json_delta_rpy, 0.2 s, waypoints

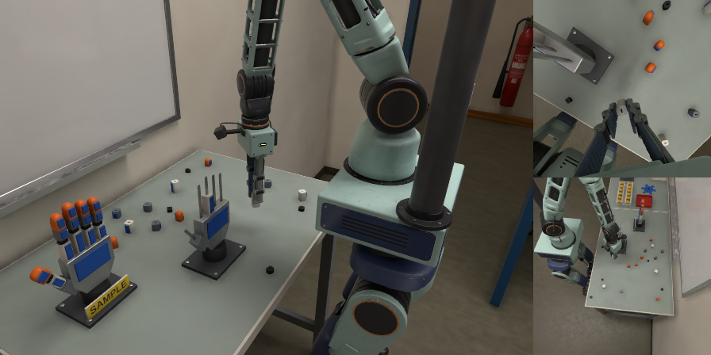R 327 2 116, 0 0 -100, 78 -63 0, 21. Base. Camera -124 759 644, 42 -77 -48, -87 -49 1

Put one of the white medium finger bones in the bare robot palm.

{"arm": {"position": {"x": 7.8, "y": 9.9, "z": 31.0}, "rotation": {"roll": -0.5, "pitch": 0.2, "yaw": -18.6}, "grip": 0.00}, "base": {"forward": -0.1, "left": 0.1, "turn_left": 0.0}}
